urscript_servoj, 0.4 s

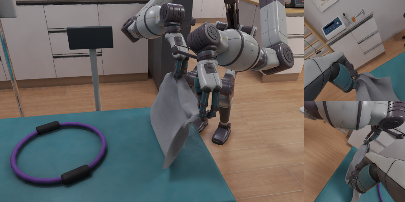R joints 81 24 -54 111 44 -86 19, 674 62 237, -8 -9 -99, 70 70 -12, 0, tips 22 43 154, 33 61 155, 6 60 154. L joints 76 24 -30 88 -2 -95 63, 906 295 239, 10 9 -99, -70 -70 -13, 1, tips 24 -41 154, 32 -61 155, 6 -63 155. Torso joints 304. Camera 1599 565 688, -72 -50 -49, -58 82 1
servoj([1.4086, 0.4137, -0.9411, 1.9295, 0.7642, -1.4984, 0.3259]) # right
rq_move(255) # right
set_thumb([0.022, 0.043, 0.154]) # right
set_index([0.033, 0.061, 0.155]) # right
set_middle([0.006, 0.060, 0.154]) # right
servoj([1.3300, 0.4194, -0.5252, 1.5328, -0.0386, -1.6602, 1.1040]) # left
rq_move(253) # left
set_thumb([0.024, -0.041, 0.154]) # left
set_index([0.032, -0.061, 0.155]) # left
set_middle([0.006, -0.063, 0.155]) # left
set_torso([0.304])

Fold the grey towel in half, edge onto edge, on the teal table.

servoj([1.5404, 0.3427, -0.9366, 1.9798, 0.8114, -1.7075, 0.3958]) # right
set_thumb([0.023, 0.066, 0.145]) # right
set_index([0.029, 0.047, 0.149]) # right
set_middle([0.007, 0.053, 0.150]) # right
servoj([1.3560, 0.4613, -0.4619, 1.6747, -0.0103, -1.7502, 1.0576]) # left
rq_move(255) # left
set_thumb([0.023, -0.067, 0.145]) # left
set_index([0.029, -0.046, 0.148]) # left
set_middle([0.007, -0.054, 0.151]) # left
